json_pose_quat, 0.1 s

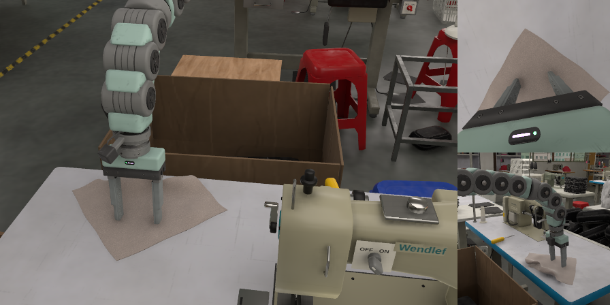R 818 -101 15, 14 0 -99, 0 -100 0, 70. Base. Camera 1503 184 641, -83 -12 -55, -14 99 0
{"arm": {"position": [0.818, -0.101, 0.015], "rotation": [0.001, 0.998, 0.000, 0.069], "gripper": 0.070}, "base": [0.000, 0.000, 0.000]}

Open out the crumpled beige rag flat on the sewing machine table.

{"arm": {"position": [0.813, -0.101, 0.009], "rotation": [0.004, 0.998, 0.001, 0.066]}, "base": [-0.052, 0.000, 0.002]}
